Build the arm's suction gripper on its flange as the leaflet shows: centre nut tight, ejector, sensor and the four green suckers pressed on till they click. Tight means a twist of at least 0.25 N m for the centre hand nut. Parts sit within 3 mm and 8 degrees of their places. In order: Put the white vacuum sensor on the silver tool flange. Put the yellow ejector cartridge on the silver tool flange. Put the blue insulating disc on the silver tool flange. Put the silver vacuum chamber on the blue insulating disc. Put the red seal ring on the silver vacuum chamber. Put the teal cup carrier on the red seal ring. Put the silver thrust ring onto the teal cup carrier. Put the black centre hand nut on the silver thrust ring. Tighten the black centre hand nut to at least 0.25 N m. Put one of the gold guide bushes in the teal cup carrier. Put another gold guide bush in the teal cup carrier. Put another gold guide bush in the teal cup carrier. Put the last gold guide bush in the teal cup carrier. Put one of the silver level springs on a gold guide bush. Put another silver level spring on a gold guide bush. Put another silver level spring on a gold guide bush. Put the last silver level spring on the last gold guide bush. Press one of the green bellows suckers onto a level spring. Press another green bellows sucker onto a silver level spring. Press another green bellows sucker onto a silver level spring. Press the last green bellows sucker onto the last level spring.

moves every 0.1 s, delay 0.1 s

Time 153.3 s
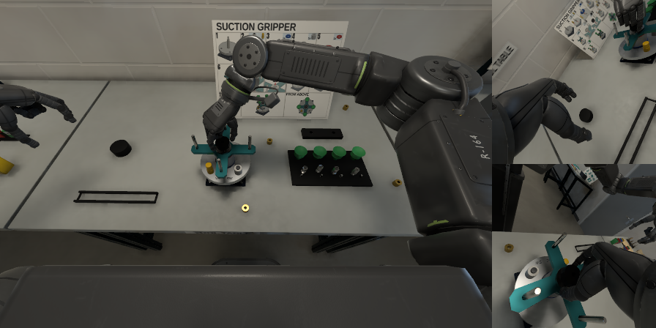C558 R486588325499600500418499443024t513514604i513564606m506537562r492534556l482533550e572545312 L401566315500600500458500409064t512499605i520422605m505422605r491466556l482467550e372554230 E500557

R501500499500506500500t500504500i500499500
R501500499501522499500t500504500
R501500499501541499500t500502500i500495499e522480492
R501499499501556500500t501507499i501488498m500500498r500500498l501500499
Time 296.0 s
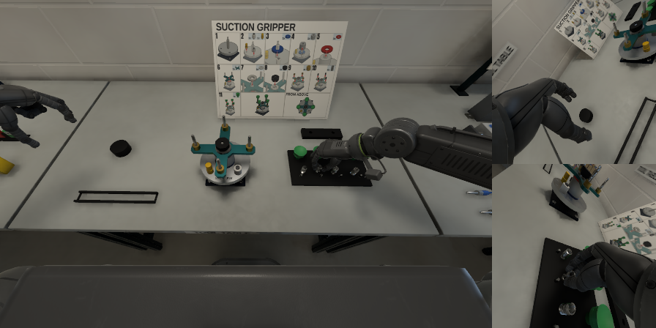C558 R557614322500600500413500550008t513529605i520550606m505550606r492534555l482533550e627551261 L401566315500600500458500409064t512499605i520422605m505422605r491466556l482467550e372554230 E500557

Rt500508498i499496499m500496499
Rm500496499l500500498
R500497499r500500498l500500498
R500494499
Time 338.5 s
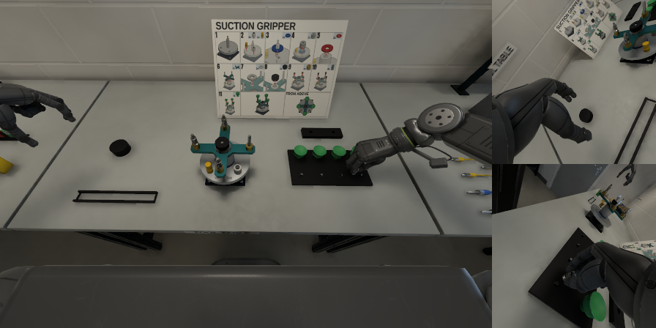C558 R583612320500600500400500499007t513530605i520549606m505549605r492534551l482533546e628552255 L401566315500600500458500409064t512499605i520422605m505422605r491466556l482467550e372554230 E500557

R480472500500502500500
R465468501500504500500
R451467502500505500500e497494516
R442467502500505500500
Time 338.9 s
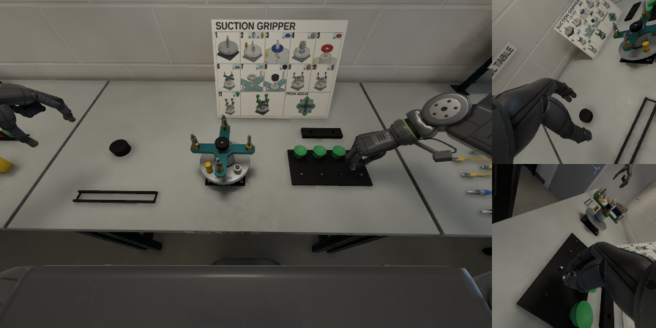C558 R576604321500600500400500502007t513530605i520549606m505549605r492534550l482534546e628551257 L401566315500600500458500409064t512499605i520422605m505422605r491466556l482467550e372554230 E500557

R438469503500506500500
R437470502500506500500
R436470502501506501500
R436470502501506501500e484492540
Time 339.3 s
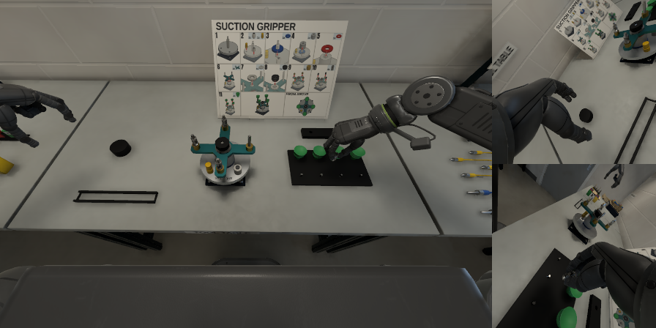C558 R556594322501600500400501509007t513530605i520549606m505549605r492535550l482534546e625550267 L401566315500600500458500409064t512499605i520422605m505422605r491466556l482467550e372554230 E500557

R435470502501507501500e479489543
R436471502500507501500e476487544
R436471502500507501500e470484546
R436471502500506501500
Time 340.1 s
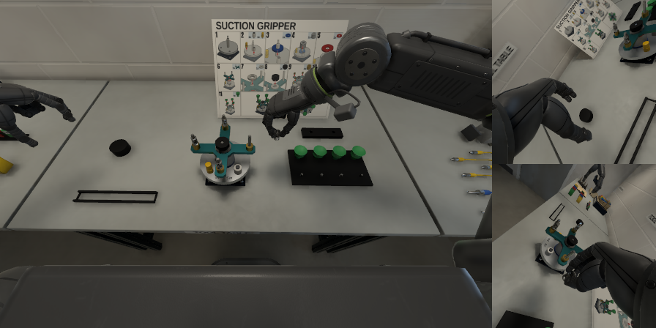C558 R514575324501600500403501522007t513530605i520549606m505549605r492534550l482534546e604539295 L401566315500600500458500409064t512499605i520422605m505422605r491466556l482467550e372554230 E500557

R465491500
R481498500
R493503499
R499504499
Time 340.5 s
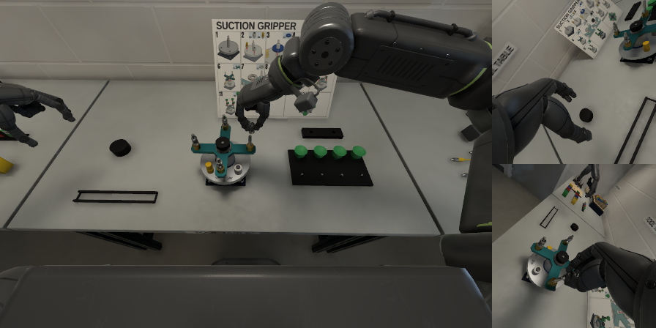C558 R503572324501600500403501525007t513530605i520549606m505549605r492535550l482534546e597537300 L401566315500600500458500409064t512499605i520422605m505422605r491466556l482467550e372554230 E500557

R500503499
hold
hold
R501500499
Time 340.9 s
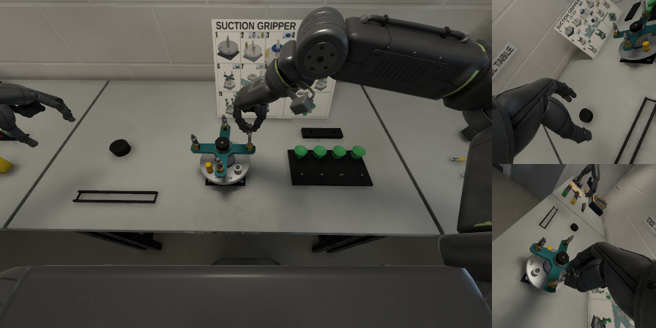C558 R503573324500600500403500525007t513530605i520549606m505549605r492535550l482534546e597538301 L401566315500600500458500409064t512499605i520422605m505422605r491466556l482467550e372554230 E500557

hold
hold
Rt500508498l500500499
hold
R502499499
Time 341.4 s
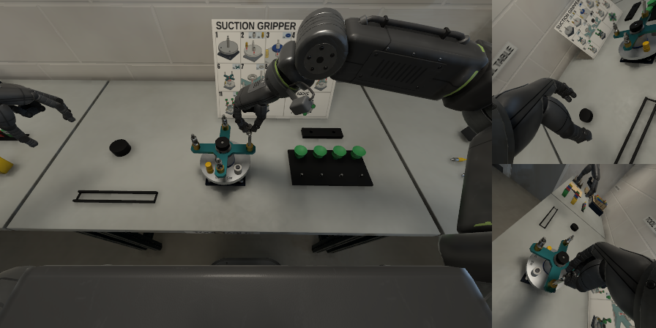C558 R503574324500600500403500525007t512530605i520549605m505549605r492535550l482534545e597538301 L401566315500600500458500409064t512499605i520422605m505422605r491466556l482467550e372554230 E500557

hold
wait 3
R502500499
R502500498e501497499
R502501498
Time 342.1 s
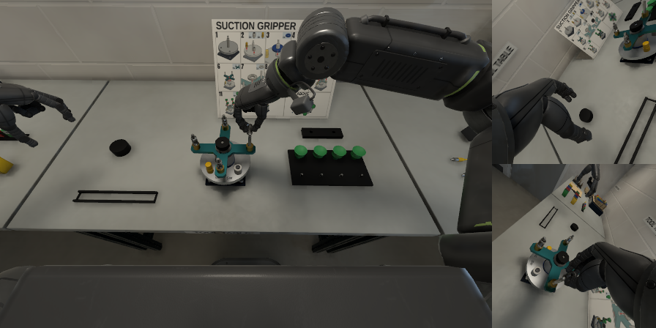C558 R503574324500600500403500525007t512530605i520549605m505549605r492535550l482534545e598538300 L401566315500600500458500409064t512499605i520422605m505422605r491466556l482467550e372554230 E500557

R502502498
R502504498
R501505498
R501506499
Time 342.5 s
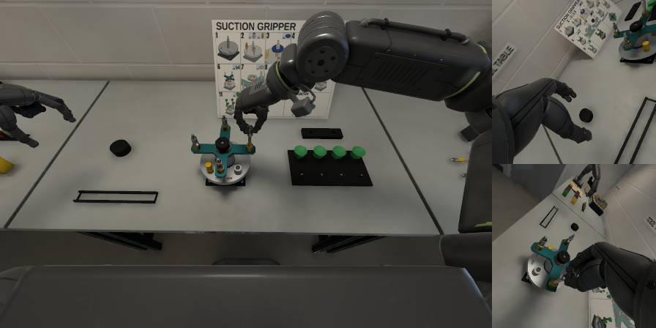C558 R503575324500600500403500525007t512530605i520549605m505549605r492535550l482534545e598538300 L401566315500600500458500409064t512499605i520422605m505422605r491466556l482467550e372554230 E500557

R501506499
R501506499
R501507499
R501507499
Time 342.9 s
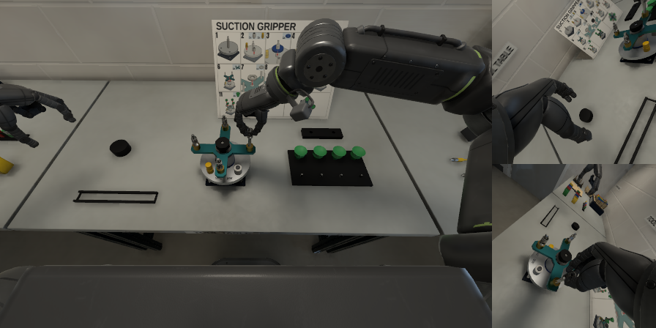C558 R503577324500600500403500525007t512530605i520549605m505549605r492535550l482534545e598539300 L401566315500600500458500409064t512499605i520422605m505422605r491466556l482467550e372554230 E500557

R501507499
R501506499
R501506499
R501506499
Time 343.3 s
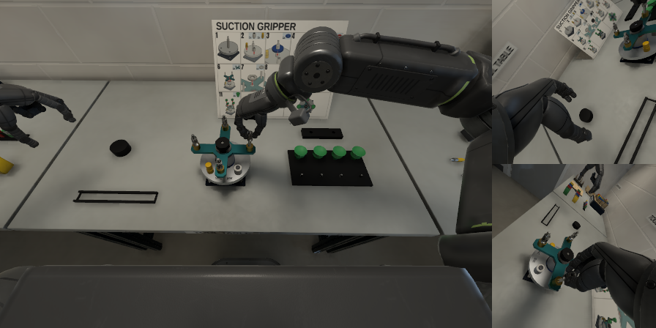C558 R503579324500600500403500525007t512530605i520549605m505549605r492535550l482534545e598540300 L401566315500600500458500409064t512499605i520422605m505422605r491466556l482467550e372554230 E500557

R501506499
R501506499
R501506499
R501506499
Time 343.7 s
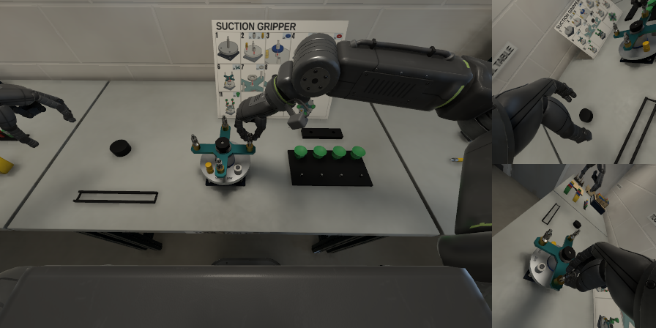C558 R503582324500600500403500525007t512530605i520549605m505549605r492535550l482534545e598542300 L401566315500600500458500409064t512499605i520422605m505422605r491466556l482467550e372554230 E500557

R501506499
R501506499
R501505499
R501505499
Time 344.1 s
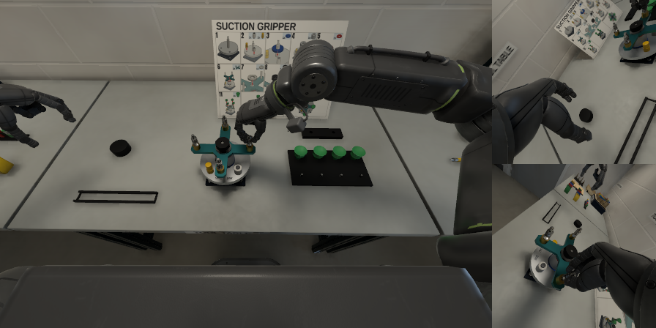C558 R503584324500600500403500525007t512530605i520549605m505549605r492535550l482534545e598543300 L401566315500600500458500409064t512499605i520422605m505422605r491466556l482467550e372554230 E500557

R501505499
hold
R501502498
hold
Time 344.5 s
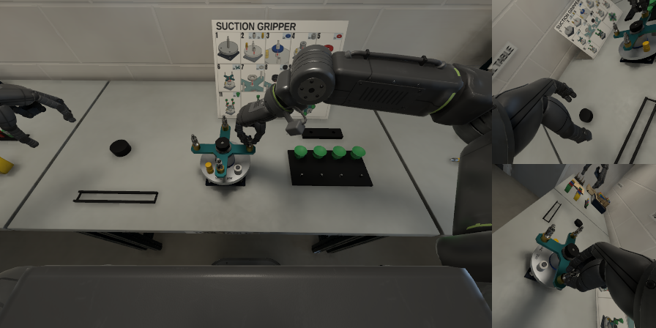C558 R503585324500600501403500525007t512530605i520549605m505549605r492535550l482534545e598543301 L401566315500600500458500409064t512499605i520422605m505422605r491466556l482467550e372554230 E500557

R501499499
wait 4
R501500499
Rt500505498i500498499m500498499
Rt500501500i500499500m500499500
Rt500499500i500501500m500501500
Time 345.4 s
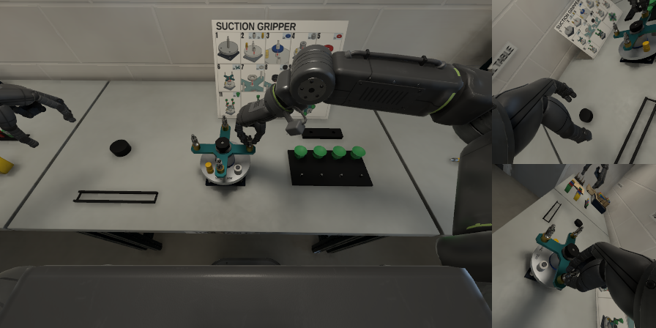C558 R503585324500600500403500525007t512529605i520549605m505550606r492535550l482534545e598543300 L401566315500600500458500409064t512499605i520422605m505422605r491466556l482467550e372554230 E500557

Rt500498500i500502500m500502500
Rt500498500i500503500m500503500
Rt500497500i500503500m500503500
Rt500493500i500507500m500507500r500500502l500500501
Rt501488500i500512500m500512500l501499502
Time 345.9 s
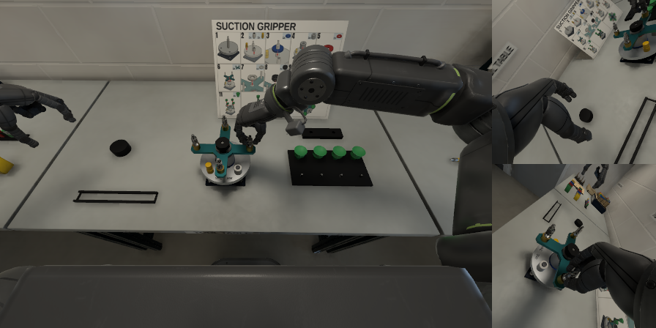C558 R503585324500600500403500525014t512526605i520552606m505553606r492535550l482534545e598543300 L401566315500600500458500409064t512499605i520422605m505422605r491466556l482467550e372554230 E500557

Rt501485499i500516500m500516500l501498503
Rt500486499i499513500m500513500r500500502
Rt500491499l500500501
Rr500500502l500500501
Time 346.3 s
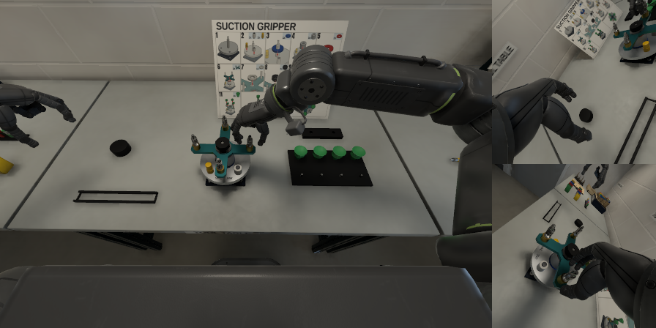C558 R503585324500600500403500525046t512511605i520568606m505569606r492534552l483532548e598543300 L401566315500600500458500409064t512499605i520422605m505422605r491466556l482467550e372554230 E500557

Rl500500501
Rr500500502
R501494498l500500501
R501484498
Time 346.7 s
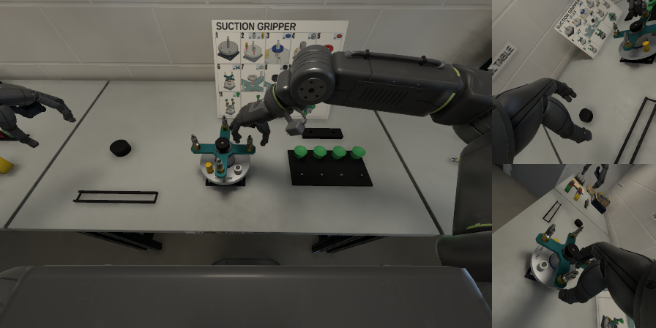C558 R503585324500600500403500525050t513508604i520570606m505571606r492534555l482532549e598543300 L401566315500600500458500409064t512499605i520422605m505422605r491466556l482467550e372554230 E500557

R508474499500501500500
R521467501500504500500r500499501l500501501
R537470503500506500500
R552484505500508500500
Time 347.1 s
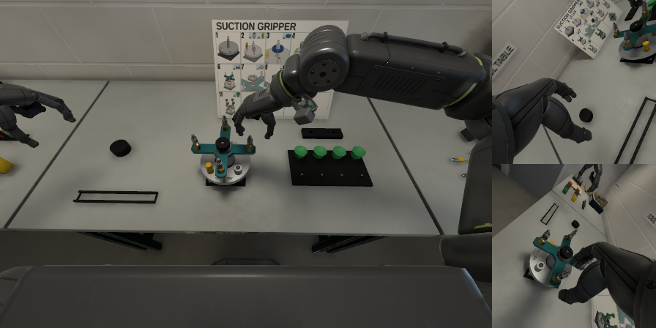C558 R508576324500600501404500528050t513508604i520570606m505571606r492534556l482533550e602540297 L401566315500600500458500409064t512499605i520422605m505422605r491466556l482467550e373554230 E500557

R561499506500510500500
R565512507499511500500e542511456
R566519507499512500500e538512454
R566524506499512500500e534510452
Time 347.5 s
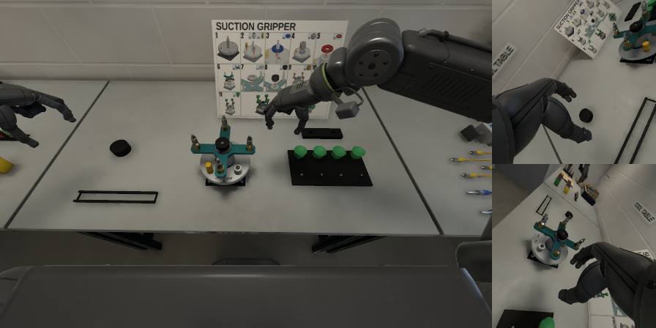C558 R528578327499600500408499539050t513508604i520570606m505571606r492533556l482533550e615543284 L401566315500600500458500409064t512499605i520422605m505422605r491466556l482467550e372554230 E500557

R565525506500513500500
R565526506500513499500
R564526506500513499500
R564526506500512499500
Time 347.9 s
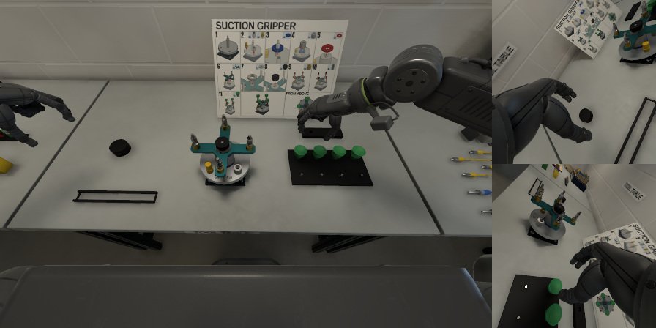C558 R549585330499600500414499552050t513508604i520570606m505571606r492533556l482533550e624546269 L401565315500600500458500409064t512499605i520422605m505422605r491466556l482467550e372554230 E500557

R564526507500512500500
R564526506500512500500
R564526506500512499500
R563526506500511499500
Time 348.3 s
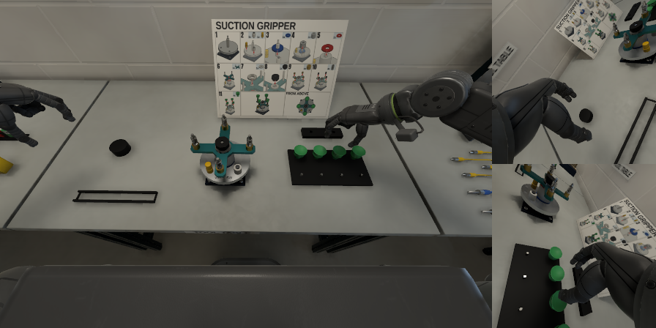C558 R569594332499600500422499563050t513508604i520570606m505571606r492533556l482533550e628548256 L401565315500600500458500409064t512499605i520422605m505422605r491466556l482467550e372554230 E500557

R558526506500510499500
R547524504500508499500
R534520503500505499500
R519515501
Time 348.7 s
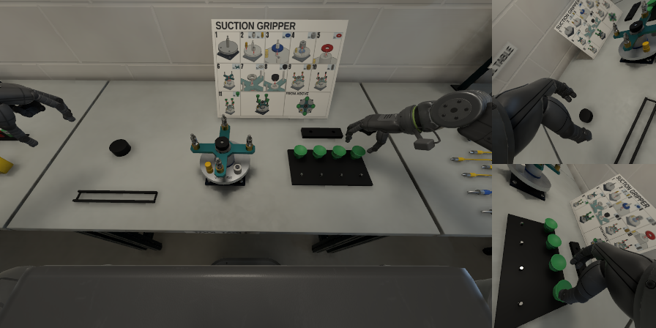C558 R585602334499600500428500570050t513508604i520570606m505571606r492533556l482533550e629549251 L401565315500600500458500409064t512499605i520422605m505422605r491466556l482467550e372554230 E500557

R509510500
R503506499
R501503499
R500502499
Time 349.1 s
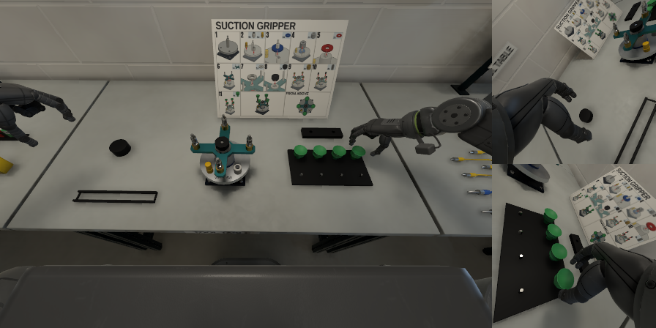C558 R588605334500600500429500570050t513508604i520570606m505571606r492533556l482533550e630549250 L401565315500600500458500409064t512499605i520422605m505422605r491466556l482467550e372554230 E500557

hold
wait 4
R499499499
hold
hold
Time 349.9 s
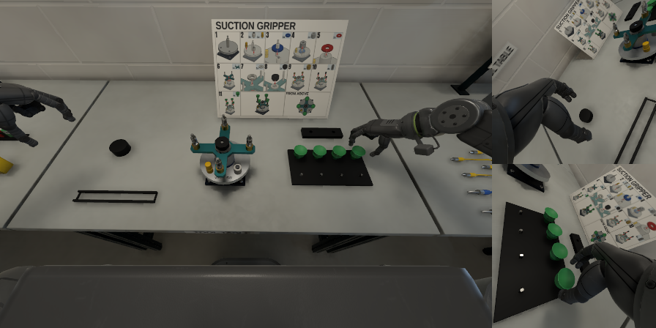C558 R588605334500600500429500570050t513508604i520570606m505571606r492533556l482533550e629549250 L401565315500600500458500409064t512499605i520422605m505422605r491466556l482467550e372554230 E500557

hold
R499508500
R499516500
R499520500
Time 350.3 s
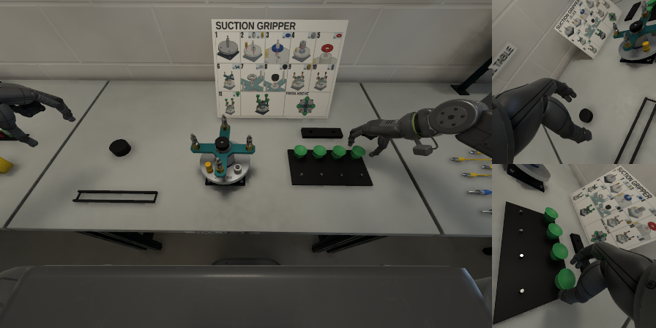C558 R587607335500600500429500570050t513508604i520570606m505571606r492533556l482533550e629550251 L401565315500600500458500409064t512499605i520422605m505422605r491466556l482467550e372554231 E500557

R500519499
R500513499
hold
hold
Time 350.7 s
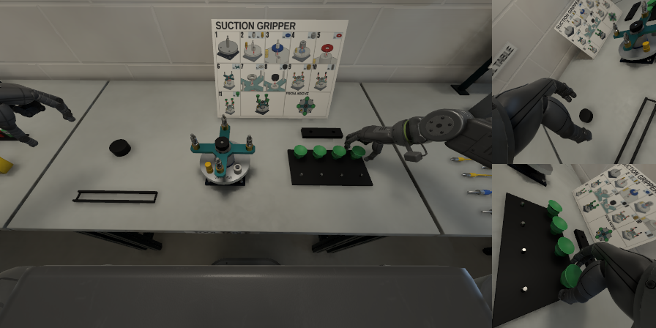C558 R587612335500600500429500571050t513508604i520570606m505571606r492533556l482533550e629551252 L401565315500600500458500409064t512499605i520422605m505422605r491466556l482467550e372554230 E500557

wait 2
Rt500504501i500498500m500497500
Rt500506501i500496500m500495500
Rt500505500i500496500m500495500
Rt500504500i500495500m500494500
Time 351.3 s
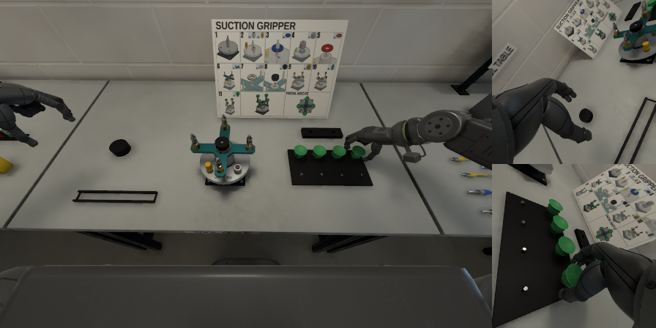C558 R587612335500600500429500570043t513512605i519567606m505567606r492533556l482533550e629551252 L401565315500600500458500409064t512499605i520422605m505422605r491466556l482467550e372554230 E500557

Rt500504500i500495500m500494500
Rt500504500i500495500m500494500
Rt500504500i500494500m500494500
Rt500505500i500494500m500494500
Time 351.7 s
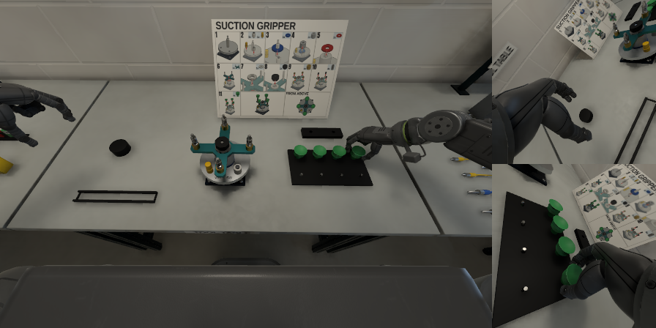C558 R587612335500600500429500570033t513516605i519562606m505561606r492533556l482533550e629551252 L401565315500600500458500409064t512499605i520422605m505422605r491466556l482467550e372554230 E500557

Rt500505500i500494500m500494500
Rt500500499i500494500m500499499
Ri500494500
Rt500508498i500497499m500495498r500500499
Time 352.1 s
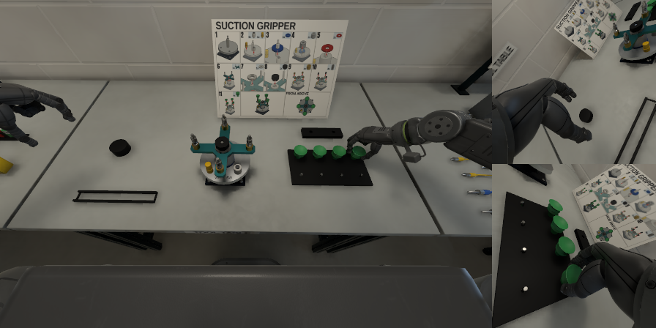C558 R587612335500600500429500570028t513516605i520556606m505558606r492533556l482533550e629551252 L401566315500600500458500409064t512499605i520422605m505422605r491466556l482467550e372554230 E500557

R500498499t501515497i500496498m500492498r500500498l500500498
R501495499r500500497l501500498
R500490499
R499482499i499495499r500500497l501500498
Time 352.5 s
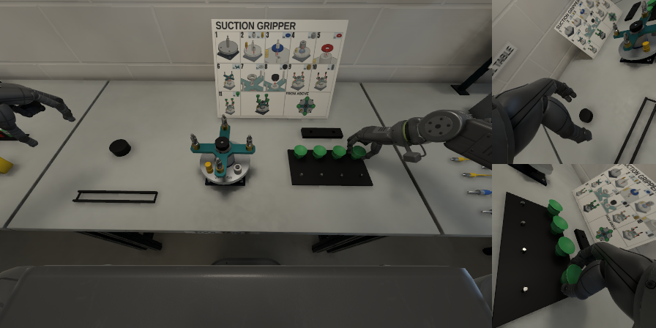C558 R587612335500600500429500571026t513518604i520556605m505558606r492533554l482533548e629551252 L401565315500600500458500409064t512499605i520422605m505422605r491466556l482467550e372554230 E500557

R495472499501497500500
R482463498500494500500r500500498l500500498
R467458496500490500500r500500498l500500498
R453459495500488500500e497493518
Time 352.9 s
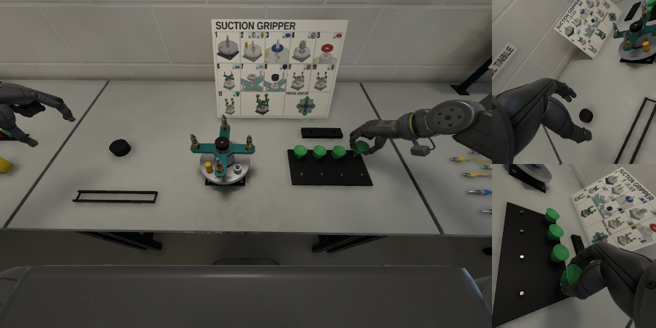C558 R584603334500600500426500568026t513518604i520556605m505558606r492533551l482533546e629549252 L401565315500600500458500409064t512499605i520422605m505422605r491466556l482467550e372554231 E500557

R445461495500486500500t501514497i499494498m500491497r500500498l500500498e495493525
R440464494500485500500t501515497i499493498r500501498e493493531
R438466494500484501500t501517497m500490497l500501499e489493537
R438467493500484501500t501517496l500501499e486491539 Le500499501
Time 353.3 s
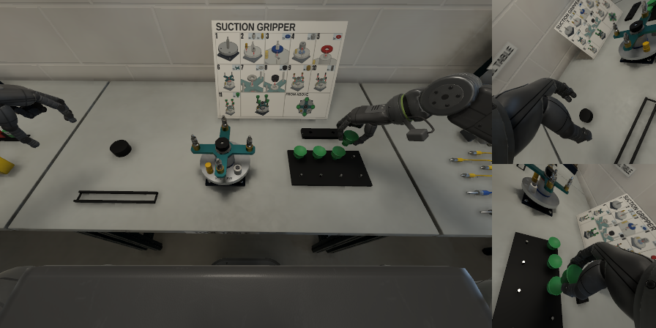C558 R567591333500600500417500556025t513518604i520555605m505557606r492534549l482533544e627548261 L401566315500600500458500409064t512499605i520422605m505422605r491466556l482467550e372554230 E500557

R438467493500483501500t501515497i499494498m500491497r499501499
R438467494500483500500t501516496i499493498l500501499
R437466494500483500500t501515497i499494499
R437467494500483500500t501516496i499493498r500501499
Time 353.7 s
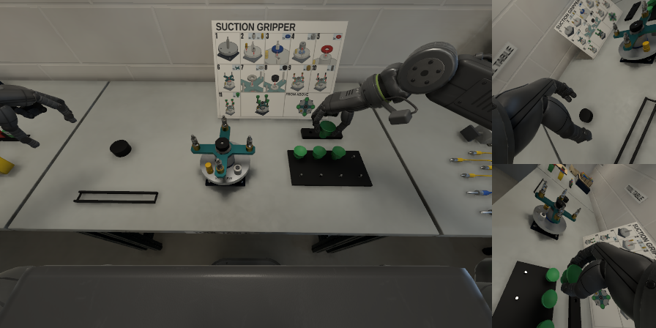C558 R546580331500600500408500539025t513519605i520555605m505558606r491535548l482535543e621545275 L401566315500600500458500409064t512499605i520422605m505422605r491466556l482467550e372554230 E500557

R437467493500482501500t500512497i499495498m500492497e466484547
R436470493500482501500t500513497r500501499e462483546
R435473493500482501500t500512497e457482545
R434479493500483500500t500514497
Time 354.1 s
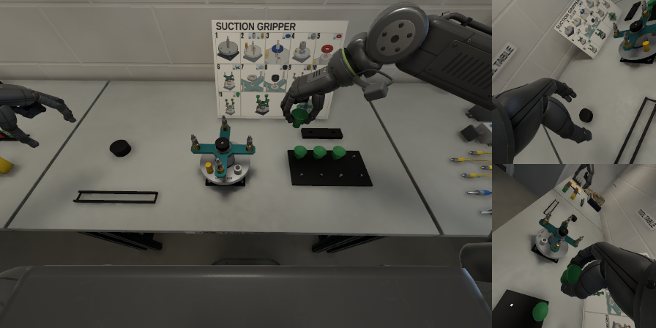C558 R526570330500600500402500520026t513518605i520555605m506557606r492536547l482535543e609539291 L401566315500600500458500409064t512499605i520422605m505422605r491466556l482467550e372554230 E500557

R432485493500483501500t501516496i499494499m499491497
R431491492500483501500t501518496i499493499
R430495492500483501500
R430498493500484501500i499493498e439495531
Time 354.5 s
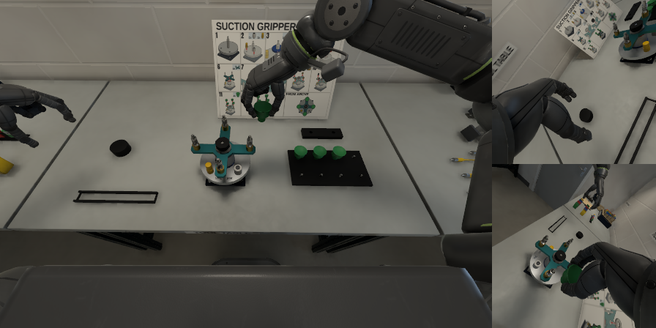C558 R503565328500600499400500501025t513519605i520555605m505557606r491536547l482535543e591536304 L401566315500600500458500409064t512499605i520422605m505422605r491466556l482467550e372554230 E500557

R430500493500485501500t500517496m500490496
R431503493501486501500
R434507493501487501500
R447513494501489501500
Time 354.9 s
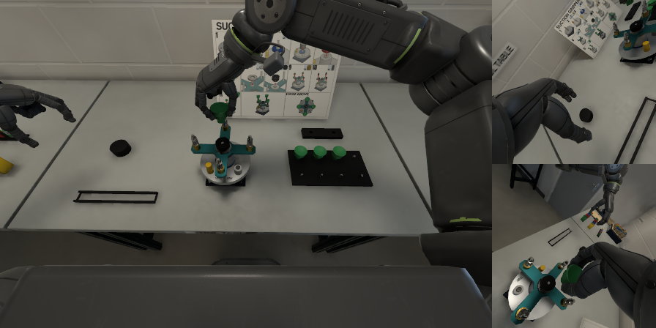C558 R481565326500600499401500483025t513519605i520555605m505557606r491536547l482535543e570535312 L401566315500600500458500409064t512499605i520422605m505422605r491466556l482467550e372554230 E500557

R463518495501492501500
R480518497501495501500
R492514498
R498508499t500515496i499494498m500492497
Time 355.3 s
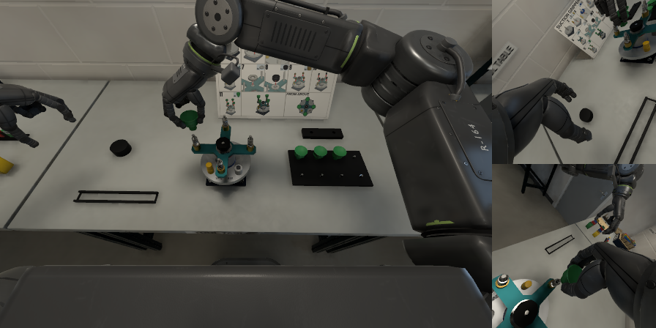C558 R469571324500600499403500475025t513519605i520555605m505557606r491536547l482535543e561539314 L401566315500600500458500409064t512499605i520422605m505422605r491466556l482467550e373554230 E500557

R500505499t500512498i499495499m500493498e499500500
hold
hold
Rt500513497
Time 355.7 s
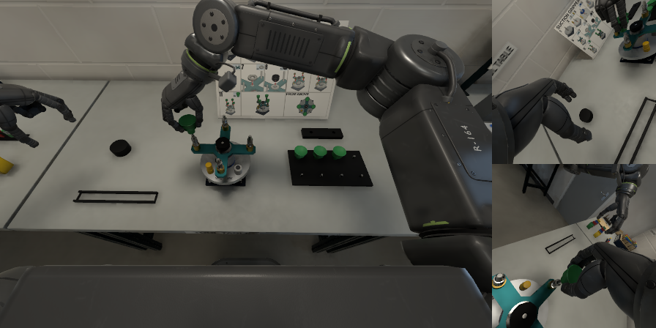C558 R468572324500600500403500474026t513518605i520555605m505558606r491536547l482535543e561538314 L401566315500600500458500409064t512499605i520422605m505422605r491466556l482467550e373554230 E500557

hold
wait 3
R502499499
hold
hold
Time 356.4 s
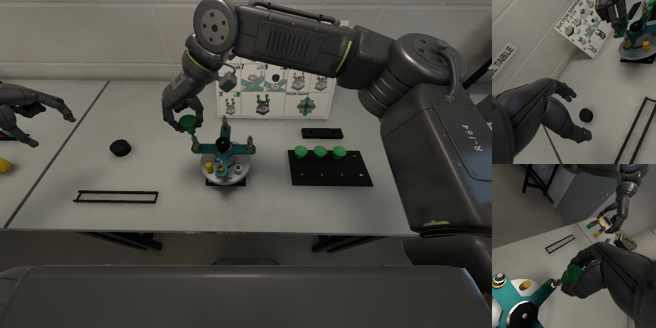C558 R468572324500600500403500474025t513519605i520555605m505558606r491536547l482535543e561538314 L401566315500600500458500409064t512499605i520422605m505422605r491466556l482467550e373554230 E500557

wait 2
R501500498
hold
R501501497
R501503498
R501505498
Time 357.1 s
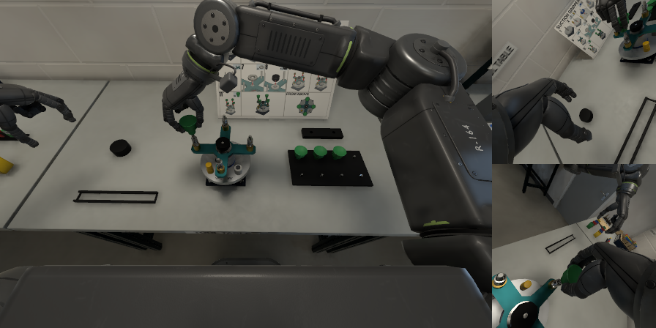C558 R468573324500600500403500474025t513519605i520555605m505558606r491536547l482535543e561539314 L401566315500600500458500409064t512499605i520422605m505422605r491466556l482467550e373554230 E500557

R501506499
R501506499
R501506499
R502506499
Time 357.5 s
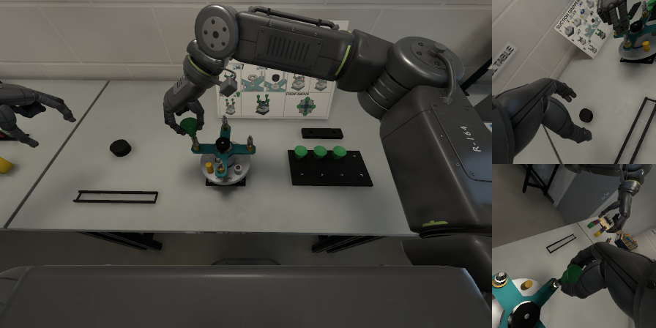C558 R468575324500600500403500474025t513519605i520555605m505558606r491536547l482535543e561540314 L401566315500600500458500409064t512499605i520422605m505422605r491466556l482467550e373554230 E500557

R502505499
R501504499
R501503499
R501503499
